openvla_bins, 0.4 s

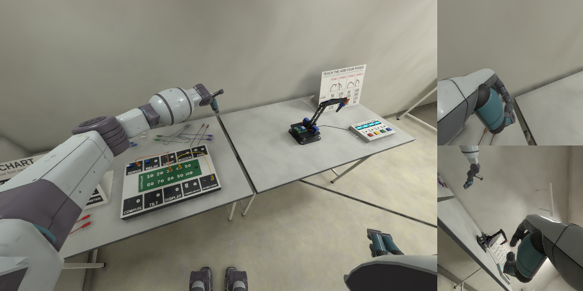R 481 297 455, 42 -20 89, -23 -97 -11, 5, tips 24 40 133, 26 77 136, 9 54 93. L -10 -235 963, 38 50 77, 24 76 -61, 0, tips 24 -48 134, 28 -66 136, 9 -54 93. Base. Head 0 51. Camera 740, 0 -63 -78

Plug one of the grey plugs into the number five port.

128 128 128 128 128 128 11 128 128 128 128 128 128 128 128 128 90 136 134 125 142 183 1 129 127 127 129 131 126 128 128 125 128 128 128 128 128
